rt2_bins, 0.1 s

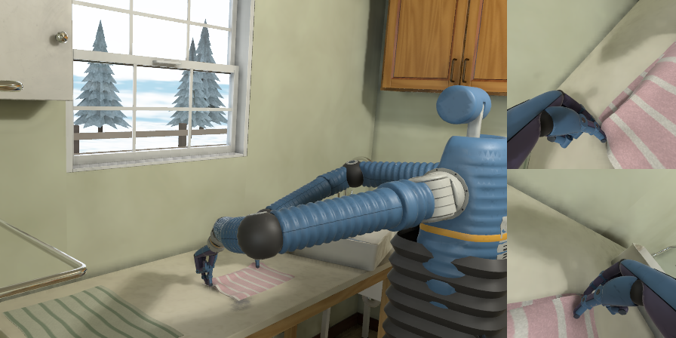R 714 166 20, 4 -4 -100, 70 -71 6, 10, tips 16 21 144, 15 58 142, 6 35 77, -9 32 69. L 694 452 21, -4 0 -100, -100 0 4, 0, tips 16 -32 144, 15 -49 141, 6 -38 68, -9 -35 57. Camera -521 1585 703, 66 -73 -16, -73 -68 5

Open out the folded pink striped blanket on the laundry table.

0 128 128 129 125 125 128 239 128 128 128 128 128 128 128 128 128 128 128 128 128 128 128 128 128 128 255 128 128 128 128 128 128 128 128 128 128 128 128
